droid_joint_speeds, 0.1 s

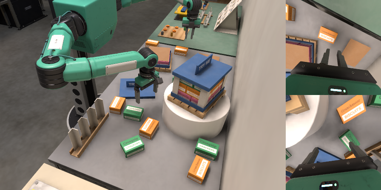R joints 97 60 -101 111 -89 84 -104, 540 -312 106, 0 0 -100, -42 -91 0, 106. L joints 96 53 -94 100 94 -90 -30, 597 302 147, -1 -2 -100, 97 24 -1, 26. Torso joints 590. Base. Camera 813 -1029 778, -29 70 -66, 92 38 0

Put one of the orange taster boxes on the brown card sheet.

[-0.09, 0.16, 0.04, -0.52, 0.00, 0.00, -1.31, 0.04, 0.00, 0.00, 0.00, 0.00, 0.00, -0.01, 0.00, 0.77, -0.004, 0.000, 0.000, 0.00]
